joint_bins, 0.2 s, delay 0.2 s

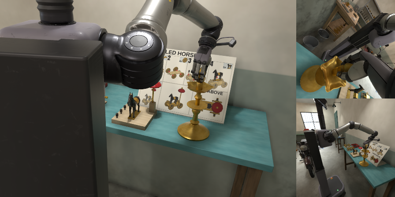R joints 117 5 -44 66 -152 100 -20, 434 -360 242, 0 0 -100, -90 43 0, 19, tips 13 22 105, 18 53 106, 3 55 105, -11 48 102. Torso joints 839. Base. Camera -428 -207 566, 90 4 -44, 7 -100 4

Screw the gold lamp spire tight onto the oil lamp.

137 134 119 150 171 116 189 11 128 128 128 128 128 128 128 127 128 128 128 128 128 128 128 128
